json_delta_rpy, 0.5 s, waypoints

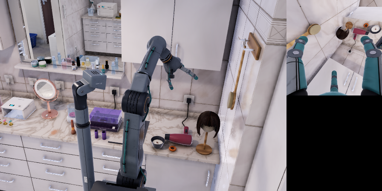R 466 -182 680, 38 -54 -75, 55 78 -29, 142, tips 0 -82 147, 71 41 147, -71 41 147. Camera -821 -194 1267, 86 15 -49, 18 -98 3

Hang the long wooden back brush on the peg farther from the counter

{"arm": {"position": {"x": 9.6, "y": -94.5, "z": 50.3}, "rotation": {"roll": -17.4, "pitch": -26.7, "yaw": -16.7}, "index": {"index_x": -0.1, "index_y": -0.1, "index_z": 0.1}, "middle": {"middle_x": 0.0, "middle_y": -0.1, "middle_z": 0.0}}}
